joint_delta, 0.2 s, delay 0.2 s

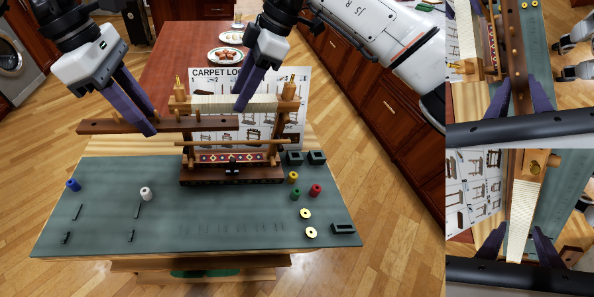R joints 87 16 -66 61 -89 95 -46, 576 -39 311, 0 34 -94, -100 -3 0, 56. L joints 98 47 -81 99 -70 87 -34, 462 144 333, 0 -35 -94, -100 -3 1, 35. Torso joints 405. Base. Head 0 49. Camera 149 0 612, 66 0 -75, 0 -100 0

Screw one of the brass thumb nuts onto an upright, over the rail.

R487620535688514493469500 L500500500501500500501489
